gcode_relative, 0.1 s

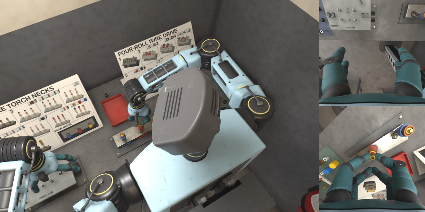R 371 23 159, 0 -1 -100, 54 84 -1, 4, tips 18 -9 130, 19 12 131, -19 5 130, -19 -5 130. L 245 375 333, 0 0 -100, 0 -100 0, 112, tips 19 66 131, 19 -66 131, -19 -66 131, -19 66 131. Base. Camera -88 165 1079, 45 -23 -86, -49 -87 -2

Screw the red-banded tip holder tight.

T1 G91 G1 X-1.4 Y-0.8 Z0.0 A0.1 B-0.2 C-4.3 S0.0
